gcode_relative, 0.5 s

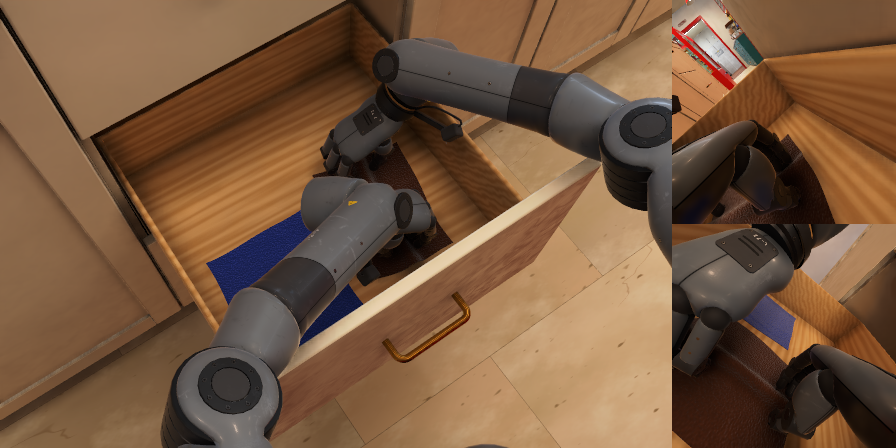R 650 -203 453, 1 0 -100, 16 99 0, 27, tips 16 22 124, 25 66 124, 6 66 124, -14 68 121. L 511 -185 453, 0 -1 -100, 15 99 -1, 31, tips 16 -21 124, 26 -69 125, 6 -68 125, -14 -68 121. Camera 222 138 1464, 34 -23 -91, -56 -83 1

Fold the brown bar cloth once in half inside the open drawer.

T1 G91 G1 X0.8 Y-0.1 Z-0.2 A0.0 B0.0 C0.0 S11.3
T1 M100 (thumb) -0.2 2.9 0.3
T1 M100 (index) 0.3 -6.6 0.2
T1 M100 (middle) 0.0 -6.4 0.1
T1 M100 (ring) 0.7 -7.7 0.0
T2 G91 G1 X0.9 Y0.2 Z1.2 A0.0 B0.0 C0.0 S9.3
T2 M100 (thumb) 0.6 -7.6 -0.6
T2 M100 (index) -0.9 9.8 -0.8
T2 M100 (middle) 0.0 8.7 0.0
T2 M100 (ring) 0.7 7.7 0.0
